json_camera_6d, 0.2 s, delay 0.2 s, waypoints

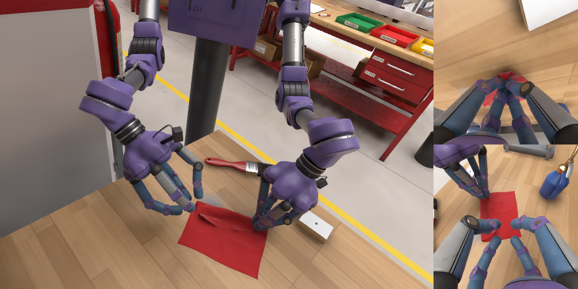R -68 126 621, 57 78 26, -79 61 -6, 36, tips 0 -27 179, 27 0 179, 0 28 178, -28 0 178. L 109 190 686, -49 75 45, 83 55 -1, 0, tips 0 11 182, 13 1 181, 2 -5 181, -9 2 183. Camera 1506, 16 -74 -65
{"right": {"position": [-0.068, 0.126, 0.621], "rotation": [0.208, 0.170, -0.963, -0.794, 0.605, -0.065], "gripper": 0.036, "thumb": [0.000, -0.027, 0.179], "index": [0.027, 0.000, 0.179], "middle": [0.000, 0.028, 0.178], "ring": [-0.028, 0.000, 0.178]}, "left": {"position": [0.109, 0.190, 0.686], "rotation": [0.257, -0.374, 0.891, 0.834, 0.551, -0.009], "gripper": 0.000, "thumb": [0.000, 0.011, 0.182], "index": [0.013, 0.001, 0.181], "middle": [0.002, -0.005, 0.181], "ring": [-0.009, 0.002, 0.183]}}

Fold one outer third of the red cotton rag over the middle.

{"right": {"position": [-0.068, 0.126, 0.621], "rotation": [0.208, 0.170, -0.963, -0.793, 0.606, -0.064], "gripper": 0.037, "thumb": [0.000, -0.027, 0.180], "index": [0.027, 0.000, 0.179], "middle": [0.000, 0.029, 0.178], "ring": [-0.028, 0.000, 0.178]}, "left": {"position": [0.101, 0.201, 0.673], "rotation": [0.312, -0.350, 0.883, 0.812, 0.581, -0.057], "gripper": 0.000, "thumb": [0.000, -0.022, 0.159], "index": [-0.031, 0.000, 0.148], "middle": [0.000, 0.039, 0.148], "ring": [0.040, 0.000, 0.148]}}
